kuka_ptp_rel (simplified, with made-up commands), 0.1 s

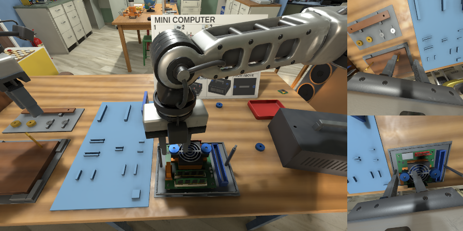R joints 102 22 -93 120 -80 86 95, 311 -29 79, 0 0 -100, 4 -100 0, 38. L joints 120 63 -107 106 -74 96 8, 409 300 147, 0 0 -100, -57 -82 0, 44. Torso joints 381. Base. Head -6 45. Camera 121 -8 372, 71 -7 -70, -10 -100 0

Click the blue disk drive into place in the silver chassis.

R: PTP_REL {A1 -0.07, A2 0.09, A3 0.04, A4 0.01, A5 -0.06, A6 -0.10, A7 0.01}
R: GRIP(37.5)
